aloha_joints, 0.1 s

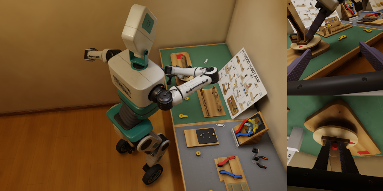R joints 96 14 -113 122 -143 81 -69, 468 6 86, 71 13 -69, -18 98 0, 24. L joints -28 63 -10 124 -39 34 -103, 323 121 80, 33 -93 -18, -94 -33 0, 128. Torso joints 313. Base. Camera -522 -830 1407, 37 51 -77, 77 -64 -5
[-0.496, 1.103, -0.167, 2.170, -0.673, 0.595, -1.800, 1.00, 1.667, 0.239, -1.977, 2.126, -2.502, 1.414, -1.204, 0.19, 0.313, 0.000, 0.000, 0.000]

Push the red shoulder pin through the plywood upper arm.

[-0.495, 1.103, -0.168, 2.170, -0.674, 0.595, -1.800, 1.00, 1.665, 0.239, -1.980, 2.120, -2.509, 1.408, -1.205, 0.24, 0.313, 0.000, 0.000, 0.000]
